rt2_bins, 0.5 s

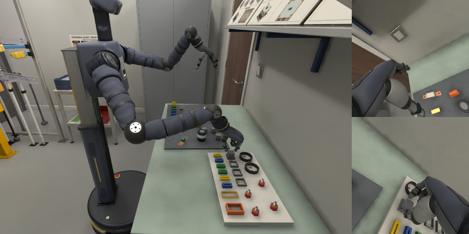R 626 -399 60, 1 0 -100, 99 -12 1, 16, tips 14 26 124, 15 68 125, 7 45 62, -10 43 56, -22 41 51. L 615 69 340, 0 0 -100, -100 0 0, 96, tips 15 12 123, 21 -106 124, 4 -106 125, -13 -107 122, -28 -104 102. Base. Camera 288 -1043 572, 11 88 -45, 99 -12 0

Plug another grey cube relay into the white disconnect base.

0 127 210 141 127 128 109 192 129 126 128 128 130 128 128 127 135 128 126 133 128 127 133 128 128 128 128 128 128 0 128 128 128 128 128 128 128 128 128 128 128 128 128 128 128 128 128 128
